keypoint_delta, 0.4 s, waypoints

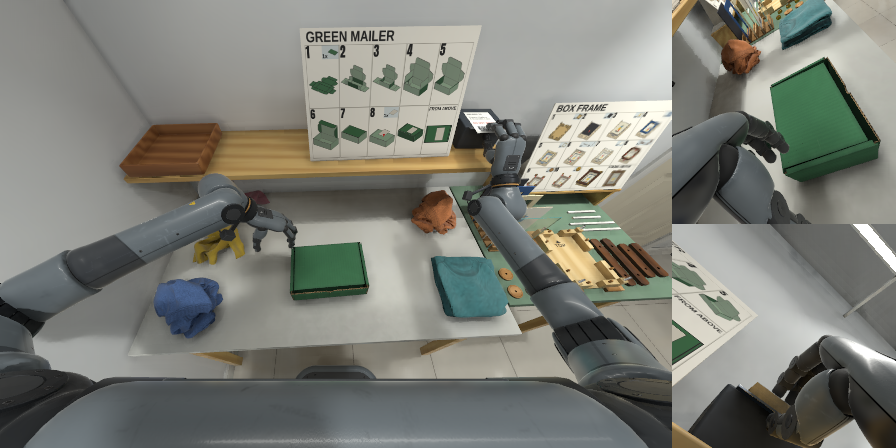R 436 351 588, 0 0 100, 0 -100 0, 16, tips 17 30 124, 25 62 125, 6 62 125, -14 60 121. L -178 555 343, -15 98 -11, -92 -17 -34, 75, tips 17 -1 124, 28 -92 125, 6 -92 124, -17 -92 121. Base. Head 0 53. Camera 714, 0 80 60, 100 0 0

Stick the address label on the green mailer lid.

R500500500500485500500516500t500508500i499490500m500492500r501492499 L500500500504501502496499499t500500500i500500500m500501500r500501500 B500500500
